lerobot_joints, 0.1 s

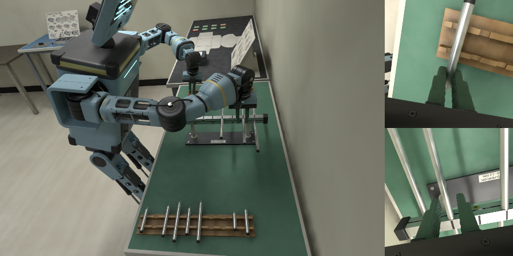R joints 98 9 -72 55 74 -98 -47, 606 -85 156, 0 0 -100, -100 0 0, 24. L joints 99 75 -103 125 84 -80 -34, 318 352 54, -16 -2 -99, 98 10 -16, 10. Torso joints 478. Base. Camera 581 -953 808, -17 77 -61, 98 12 -12
{"right_j1.pos": 98.0, "right_j2.pos": 9.2, "right_j3.pos": -72.5, "right_j4.pos": 55.1, "right_j5.pos": 74.0, "right_j6.pos": -98.0, "right_j7.pos": -46.6, "right_grip.pos": 22, "left_j1.pos": 99.0, "left_j2.pos": 75.5, "left_j3.pos": -103.0, "left_j4.pos": 124.9, "left_j5.pos": 84.4, "left_j6.pos": -79.6, "left_j7.pos": -34.4, "left_grip.pos": 9, "t1.pos": 478.4, "forward.pos": 0.0, "left.pos": 0.0, "turn_left.pos": 0.0}

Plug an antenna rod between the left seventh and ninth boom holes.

{"right_j1.pos": 96.7, "right_j2.pos": 17.8, "right_j3.pos": -71.1, "right_j4.pos": 66.7, "right_j5.pos": 75.3, "right_j6.pos": -100.6, "right_j7.pos": -44.2, "right_grip.pos": 22, "left_j1.pos": 102.9, "left_j2.pos": 69.9, "left_j3.pos": -102.3, "left_j4.pos": 125.2, "left_j5.pos": 87.4, "left_j6.pos": -81.7, "left_j7.pos": -29.5, "left_grip.pos": 0, "t1.pos": 479.1, "forward.pos": 0.0, "left.pos": 0.0, "turn_left.pos": 0.0}
